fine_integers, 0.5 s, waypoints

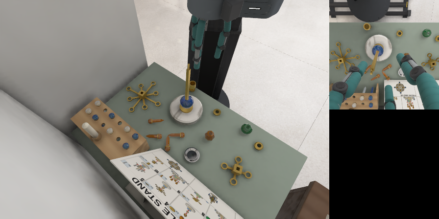R 390 -36 328, 0 -1 -100, -23 97 0, 66. Base. Camera 792 -33 706, -48 -17 -86, -21 97 -7
38981,-3618,32778,3630,-31201,78,6640,0,0,0

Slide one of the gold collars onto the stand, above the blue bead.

38221,4774,30963,3650,-31195,55,6640,3,1,3
